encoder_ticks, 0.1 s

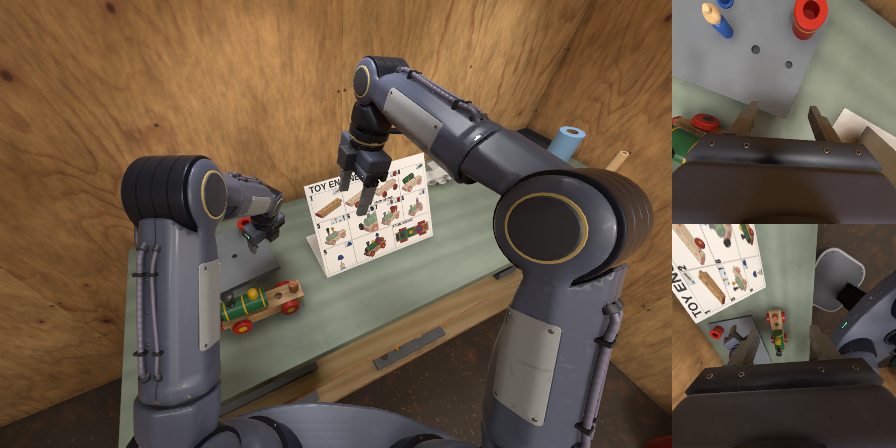R joints -32 40 -1 57 -7 93 92, 496 11 390, -8 15 -99, -87 -49 0, 72. L joints -15 47 -24 87 -27 38 73, 579 270 125, 21 24 -95, 81 -59 3, 72. Torso joints 596. Base. Camera 54 8 770, 69 6 -72, 9 -100 0
1690,2501,2039,2693,1970,3108,3099,72,1878,2578,1779,3042,1736,2480,2873,72,596,0,0,2048

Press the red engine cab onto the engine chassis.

1689,2501,2039,2692,1970,3109,3099,72,1953,2607,1809,2954,1715,2461,2754,72,596,0,0,2048
